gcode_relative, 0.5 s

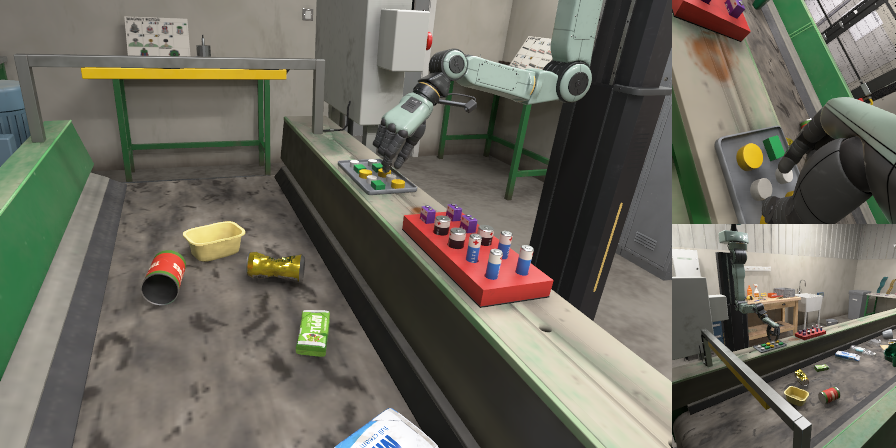R 520 37 247, 18 -19 -96, 83 55 5, 17, tips 20 31 148, 20 81 150, 8 52 89, -13 48 80. Base. Camera 997 1055 590, -29 -86 -41, -95 30 5

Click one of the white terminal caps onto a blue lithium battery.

G91 G1 X-0.3 Y0.6 Z-18.6 A-0.2 B0.7 C-0.5 S17.0
